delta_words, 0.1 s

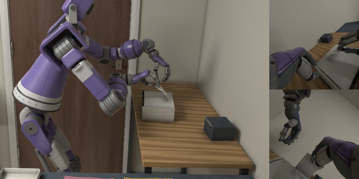R 153 584 1760, 84 53 3, 53 -84 10, 0, tips 15 41 124, 21 52 125, 4 51 125, -12 50 121. L 186 594 1893, -3 96 -26, -91 8 41, 22, tips 15 -28 124, 21 -65 125, 4 -66 126, -12 -66 122. Base. Camera 748, 2 33 94, 100 -6 0

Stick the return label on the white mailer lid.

R left 2 down 7 tipaway 0t500509497i499494497m501496498r500500500 L right 2 down 2 near 7 tipaway 2 cw 5 tipright 2 close 1t500500500m500499500r500500500 B500500500
